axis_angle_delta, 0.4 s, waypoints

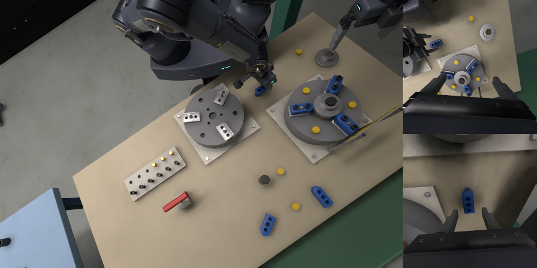R 237 200 60, -13 25 -96, -89 -46 0, 56. L 302 400 293, 0 0 -100, 0 100 0, 110. Base. Camera 638 22 763, -31 -14 -94, 13 97 -19

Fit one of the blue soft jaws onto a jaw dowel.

right position: 0.3 0.0 -3.9; rotation: -0.84 0.44 -0.33 0.1
left position: 0.0 0.0 0.0; rotation: 0.71 0.71 -0.01 0.1
base: 0.0 0.0 0.0
